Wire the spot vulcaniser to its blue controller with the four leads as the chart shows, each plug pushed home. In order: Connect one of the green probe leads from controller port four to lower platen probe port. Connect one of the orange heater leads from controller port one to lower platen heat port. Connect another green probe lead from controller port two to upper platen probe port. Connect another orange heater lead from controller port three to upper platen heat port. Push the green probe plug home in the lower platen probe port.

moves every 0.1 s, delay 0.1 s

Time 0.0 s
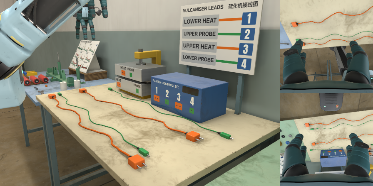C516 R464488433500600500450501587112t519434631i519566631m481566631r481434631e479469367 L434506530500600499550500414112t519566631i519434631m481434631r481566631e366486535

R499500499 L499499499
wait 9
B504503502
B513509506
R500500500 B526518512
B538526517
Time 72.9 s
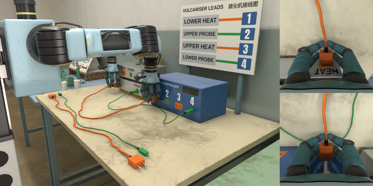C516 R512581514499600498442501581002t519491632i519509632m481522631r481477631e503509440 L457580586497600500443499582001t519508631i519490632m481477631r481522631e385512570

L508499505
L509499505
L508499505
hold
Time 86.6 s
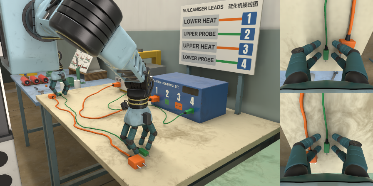C516 R498588411500600500581501559027t519479631i519522631m481522631r481478631e478496348 L382587573500600500419500441027t519521631i519478631m481479631r481521631e321493547

L500500500
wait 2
R500501499t500503500i500496500m500496500r500504500 L499501500t500497500i500504500m500503500r500497500
R500502499t500505498i500493498m500493498r500507498 L499502500t500495498i500507498m500507498r500494498
R500503499t500503500i500497500m500497500r500503500 L499503500t500497500i500503500m500503500r500497500
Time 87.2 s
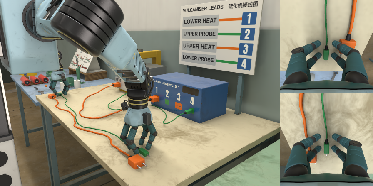C516 R498588412500600500581501559027t519479631i519522631m481522631r481478631e479496349 L382588573499600500419500441027t519521631i519478631m481479631r481521631e321493547

R500503499t500506498i500493498m500493498r500507498 L499504500t500495498i500507498m500508498r500493498
R500503499t500499501i500502501m500501501r500498501 Lt500501501i500499501m500499501r500502501
Ri500501501m500501501r500499501 L499502500r500501501
Lt500502501i500497501
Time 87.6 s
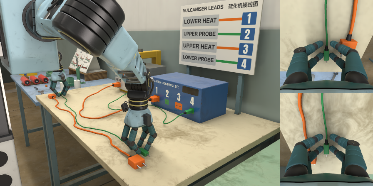C516 R499589412500600500581501559015t519485630i519516630m481516630r481484630e479496349 L382589573499600500419500441015t519516630i519485630m481485630r481516630e322493548

hold
hold
Rt500505500i500496500m500496500r500504500 Lt500495500i500505500m500505500r500495500
hold
Ri500495500m500495500r500505500 Lt500495500i500505500m500506500r500495500
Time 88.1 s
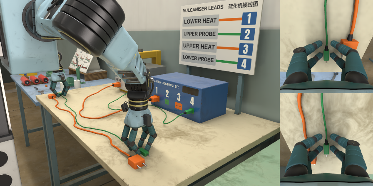C516 R499589411500600499581501559018t519483631i519517631m481517631r481483631e479496349 L381589573500600500419500441018t519517631i519483631m481483631r481517631e322493548

Rt500505500i500495500m500501500r500500501 Lt500495500i500505500m500501500r500499500
Rt500505500i500496500m500501500r500499500 Lt500495500i500505500
Rt500505500i500495500 Lt500495500i500505500r500500499
Rt500505500i500495500 Lt500495500i500505500
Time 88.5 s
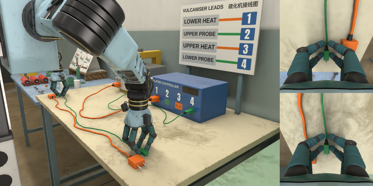C516 R499589411500600499581501559005t519490631i519511631m481516631r481485631e479496349 L381589573500600501419500441005t519510631i519489631m481485632r481515632e322493548

Rt500505500i500495500 Lt500494500i500505500
Rt500505500i500495500 Lt500494500i500506500
Rt500506499i500494499 Lt500493499i500507499
Rt500504499i500497499r500501500 L501501500t500492496i500511495m500510496r500492497
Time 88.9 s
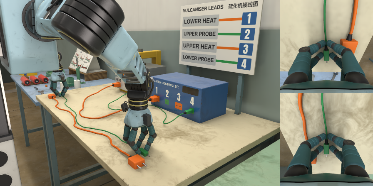C516 R498589411500600500581501559001t519493632i519510632m481516631r481484631e479496349 L381589573500600500419500441000t519507633i519491633m481485632r481516631e322493548

Rt500511494i500484492m500486495r500514495 Lt500483490i500524486m500524489r500478490
Rt500519489i500472483m500474487r500526487 Lt500475484i500535476m500534480r500468482
Rt500525484i500464475m500467480r500533480 Lt500473483i500536474m500534478r500466480
Ri500465476 Lt500474484i500536475m500534479
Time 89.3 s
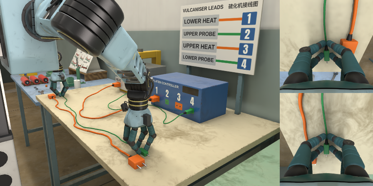C516 R498589411499600500581501559000t519493632i519509632m481514630r481487631e479496349 L381589573500600500419500441000t519507632i519492632m481488631r481514630e322493548

hold
hold
hold
hold
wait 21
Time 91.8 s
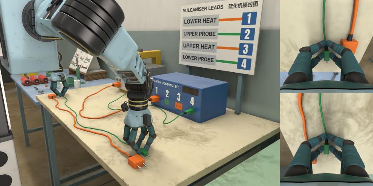C516 R498589411499600500581501559000t519494631i519508631m481513630r481487630e479496349 L381589573500600500419500441000t519506632i519493632m481488631r481514630e322493548

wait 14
R501499500 L501497500500501500500
R501496501500498500500 L502494500500502500500
R501492502500496500500 L505487499500504500500
R501487503500494500500 L508480499500506501500
R502483505500492499500 L511476498500509501500
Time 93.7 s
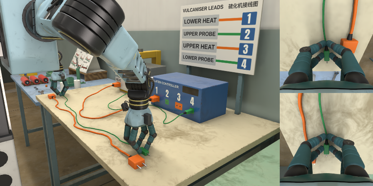C516 R499589412499600500580501560000t519494631i519508631m481513630r481487630e479496349 L382587573500600500418500443000t519506632i519493632m481488631r481514630e321493547

R503481507500489499500 L514475498500511501500
R503484510500487500500 L517477497500514500500
R503487513500485500500 L520479495500516500500
R503490516500483500500 L523480493500518500500
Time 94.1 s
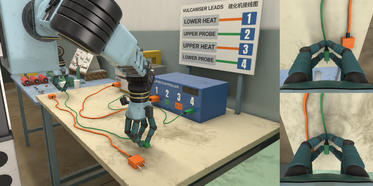C516 R500583414500600500573500568000t519494631i519508631m481513630r481487630e479495348 L386580573499600501412499452000t519506632i519493632m481488631r481514630e322493548

R503492519500481500500 L526480492500519500500
R503494523500480500500 L528481491500520500500
R502495526500479500500 L529482489500521500500
R500495528500479500500 L531484488500521500500
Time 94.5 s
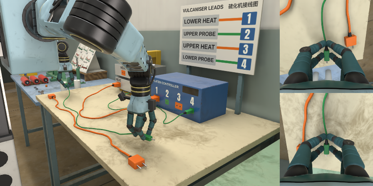C516 R501581419500600499559501580000t519494631i519508631m481513630r481487630e483495352 L394574571499600501405499469000t519506632i519493632m481488631r481514630e325493551

R498495529500479500500 L532486487500521500500
R497496530500480500500 L533486487500521500500
R497497532500480500500 L533487486500521500500
R496497534501480500500 L534488485499521500500
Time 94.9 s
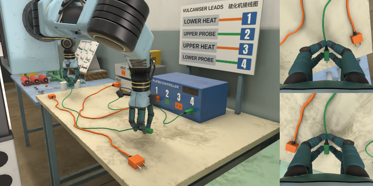C516 R501579428500600499540501592000t519494631i519508631m481513630r481487630e491496359 L403570567499600501400499491000t519506632i519493632m481488631r481514630e331493556

R496497536501480500500 L535490485499520499500
R496497537501479500500 L536491485499520499500
R496497537501479500500e524498538 L536492485500520499500
R497497537500480500500e523497540 L537492486500521500500
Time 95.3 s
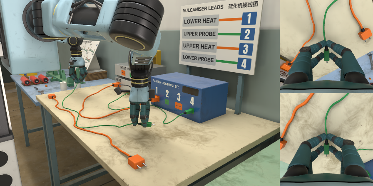C516 R500579439500600499520501598000t519494631i519508631m481513630r481487630e499496368 L414566563499600501401499513000t519506632i519493632m481488631r481514630e340494562

R499497538500480500500 L537492487500521500500
R500497539500480500500 L537492487500520500500e541497515
R501496541501480500500 L538492486500519499500e541495513
R503497541501481500500 L539493486500519499500
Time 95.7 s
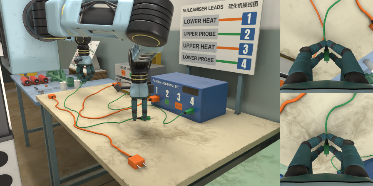C516 R500578451500600499498501600000t519494631i519508631m481513630r481487630e506495381 L426564559499600501406499534000t519506632i519493632m481488631r481514630e351494568

R505499539501481500500 L540493488500519499500
R509500538501481500500 L542493489500519499500
R512500538501481500500 L543493490500519499500
R516500539501482500500 L545493492500518499500
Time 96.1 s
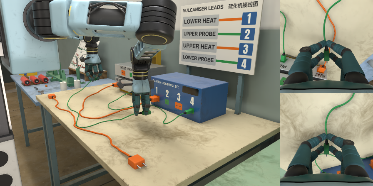C516 R501578463500600499478501598000t519494631i519508631m481513630r481487630e510495393 L438562556499600501415499552000t519506632i519493632m481488631r481514630e364493571

R519501538501483500500 L545494495500517500500
R521502538501485499500 L545494497500515500500
R522503537501486499500e501501538 L544494498500514499500
R522503536501488499500e499504537 L541495499500512499500e540499495
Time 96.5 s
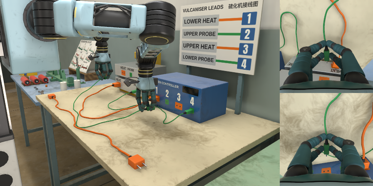C516 R506578474500600499462501593000t519494631i519508631m481513630r481487630e511496404 L450561554499600501425499566000t519506632i519493632m481488631r481514630e378492571

R522503535501489499500e498503536 L538496499500511499500e537497494
R520504531501490500500 L534497500500509499500
R518504527501491499500 L531498499500508499500
R515503521501493499500 L527498500501507499500
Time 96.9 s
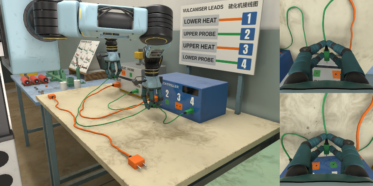C516 R513579487500600499449501586000t519494631i519508631m481513630r481487630e511497415 L464559554499600500435499576000t519506632i519493632m481488631r481514630e390492569

R513502516500494499500 L522499499501506499500
R510501512 L516499500
R507500508500497500500 L512498500500503499500
R505500505
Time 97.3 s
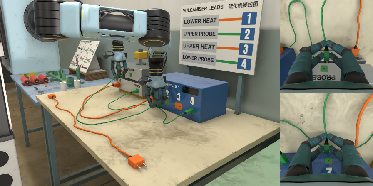C516 R518580493500600499443501582000t519494631i519508631m481513630r481487630e510499421 L472559554500600501440499580000t519506632i519493632m481488631r481514630e397492567

hold
hold
hold
hold
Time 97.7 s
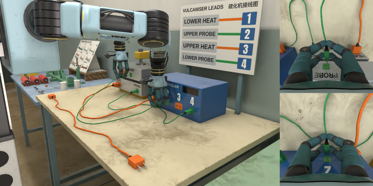C516 R519581494500600499442501582000t519494631i519508631m481513630r481487630e509499423 L473559555500600500441500581000t519506632i519493632m481488631r481514630e398492567

R500499500 L501499500500501501500
R500499500500499499500 L503499501499501502500
R501498501 L505498502498502503500
R501497501 L506497503498502503500
R501497501500499500500 L506496503498502503500
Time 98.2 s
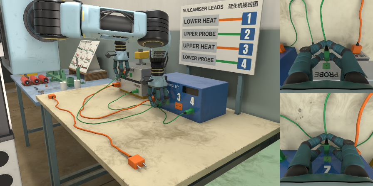C516 R519580495501600499442501581000t519494631i519508631m481513630r481487630e509499423 L474559555499600500442499581000t519506632i519493632m481488631r481514630e400492566

R501497501 L506497503498502503500
hold
hold
R499499500 L500499499
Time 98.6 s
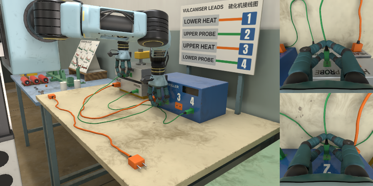C516 R520580495501600499441501581000t519494631i519508631m481513630r481487630e509499423 L476558556495600497444499583000t519506632i519493632m481488631r481514630e403492565

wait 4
L499499500
R499499500
hold
R500499501 L499499500
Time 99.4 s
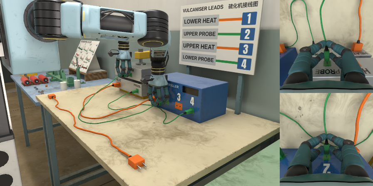C516 R520580496501600499441501581000t519494631i519508631m481513630r481487630e509499424 L476558556495600497444499583000t519506632i519493632m481488631r481514630e403493565

L500499501
R501500501
L501499501
R501500501
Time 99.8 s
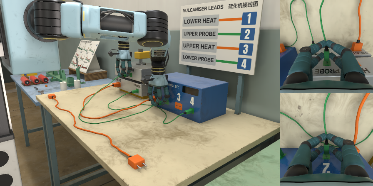C516 R520580496501600499441501581000t519494631i519508631m481513630r481487630e509499424 L477558557495600497444499583000t519506632i519493632m481488631r481514630e403493565

R501500501 L501499500
R501500501 L501499500
R501500501 L502499501
R502500501
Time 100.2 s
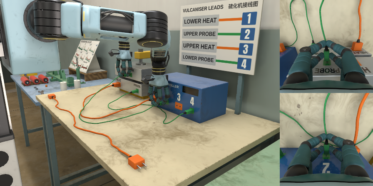C516 R521580496501600499441501581000t519494631i519508631m481513630r481487630e509499425 L477558557495600497444499583000t519506632i519493632m481488631r481514630e404493564

hold
hold
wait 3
R501499500
R503499501
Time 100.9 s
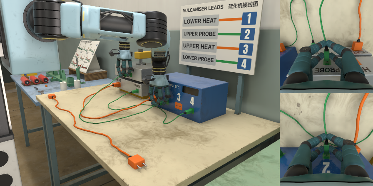C516 R521580497501600499441501581000t519494631i519508631m481513630r481487630e509500425 L477558557495600497444499583000t519506632i519493632m481488631r481514630e404493564

R504499502
R504499503
R504499503
R504499503
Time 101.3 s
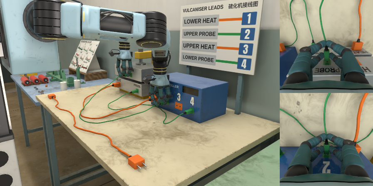C516 R522580497500600499441501581000t519494631i519508631m481513630r481487630e508500426 L477558557495600497444499583000t519506632i519493632m481488631r481514630e404493564

R505500503
R505500504
R506500504
R506499504
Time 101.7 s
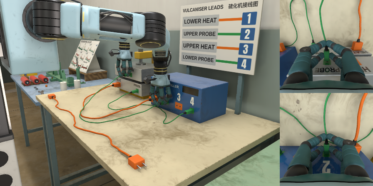C516 R523580498500600499441501581000t519494631i519508631m481513630r481487630e508500427 L477558557495600497444499583000t519506632i519493632m481488631r481514630e405493564

R506499504
hold
R505499503
hold
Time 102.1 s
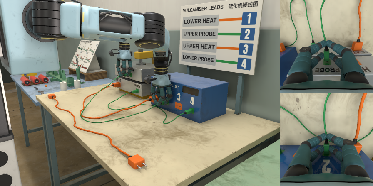C516 R523580498500600499441501581000t519494631i519508631m481513630r481487630e508501428 L477558557495600497444499583000t519506632i519493632m481488631r481514630e405493564

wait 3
R505499503501500499500
hold
R504499503
R503499502
R501499500
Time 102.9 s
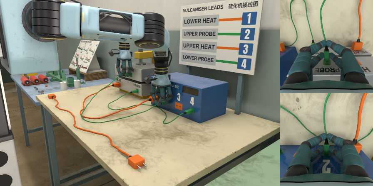C516 R524580498500600499441501581000t519494631i519508631m481513630r481487630e508501428 L477558557495600497444499583000t519506632i519493632m481488631r481514630e405493564

R499499499
R497498497
R496498497
R495498497
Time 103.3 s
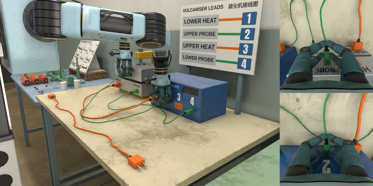C516 R523580498501600499441501581000t519494631i519508631m481513630r481487630e508500427 L478558557495600497444499583000t519506632i519493632m481488631r481514630e405493564

hold
hold
hold
hold
hold
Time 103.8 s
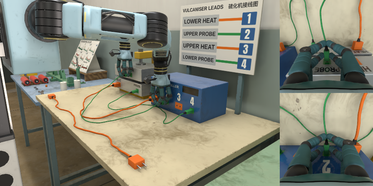C516 R523580498501600500441501581000t519494631i519508631m481513630r481487630e508500426 L478558558495600497444499583000t519506632i519493632m481488631r481514630e404493564

Rt499523486i500467478m500469482r500530482
R497499498t499513492i500478486m500479489r500521489 L500499500
Rt499495498i500500497m500497498r500503498 L501499501
Rt499485500i500514500m500509501r500491501 L502499502
Rt500483501i500516500m500510501r500489501 L502499503
Rt500486501i500515501m500511501r500489501 L503500503
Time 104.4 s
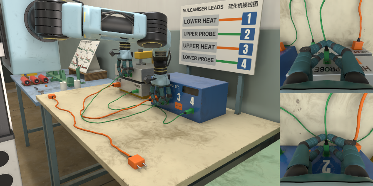C516 R523580498501600500441501581005t518489630i519510630m481515630r481485630e508500426 L478558558495600497444500583000t519506632i519493632m481488631r481514630e405493564

Rt500494500i500507500m500505500r500495500 L504500504
Rt500499500i500502500r500499500 L505500504
Rt500501500 L505499504
Rm500499500 L505499504
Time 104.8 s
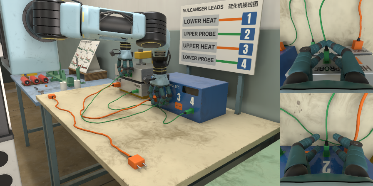C516 R522579497501600500441501581031t518476631i519524631m481524631r481476631e508500426 L479558558495600497444500583000t519506632i519493632m481488631r481514630e406493563

L505499504
L505499503
L504499503
hold
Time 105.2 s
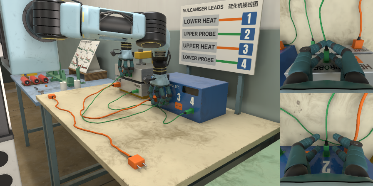C516 R522580497501600500441501581031t518477631i519524631m481523631r481477631e508500426 L479558559494600497444500583000t519506632i519493632m481488631r481514630e407493563

hold
L504499503
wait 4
R501501501
hold
hold
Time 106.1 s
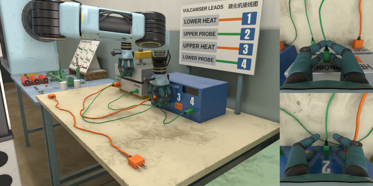C516 R522579497501600500441501581031t518477631i519524631m481523631r481477631e508500426 L479558559494600497444500583000t519506632i519493632m481488631r481514630e407493563

hold
L502499502
L501499500
L499499499
R501500500 L498499498
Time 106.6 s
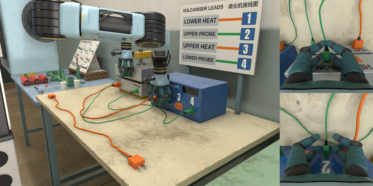C516 R522580498501600500441501581031t518477631i519524631m481523631r481477631e508500426 L479558559494600497444500583000t519506632i519493632m481488631r481514630e407493563

L497500497
L496500497
hold
hold
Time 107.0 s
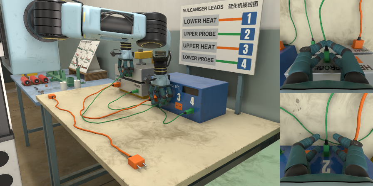C516 R523580498501600499441501581031t518477631i519524631m481523631r481477631e508500426 L479558559495600497444499583000t519506632i519493632m481488631r481514630e406493564

hold
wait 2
R498499498t500499500m500501500r500499500 L498499497t499479487i500531479m500530482r500470483
R498498498 L498500498t499494495i500514491m500515492r500485493
R497496498 Lt499512499i500491498m500495499r500503499
